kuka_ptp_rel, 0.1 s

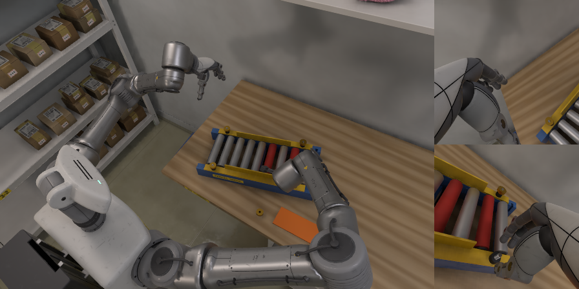R joints 105 82 -114 113 -112 43 -115, 588 -318 109, 0 0 -100, 100 -2 0, 34, tips 14 26 134, 25 76 136, 6 76 135, -11 43 71. L joints 82 37 -39 111 59 -115 72, 640 67 348, 0 0 -100, -100 0 0, 104, tips 9 10 133, 25 -112 135, 7 -113 135, -11 -113 131. Torso joints 631. Base. Camera 59 -505 1103, 41 43 -80, 59 -80 -12

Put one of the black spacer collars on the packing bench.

R: PTP_REL {A1 -0.60, A2 -0.23, A3 0.04, A4 0.01, A5 -0.82, A6 -0.25, A7 0.68}
R: GRIP(32.2)
R: SET_thumb({thumb_x 0.2, thumb_y -3.0, thumb_z 0.3})
R: SET_index({index_x 0.0, index_y 1.0, index_z 0.5})
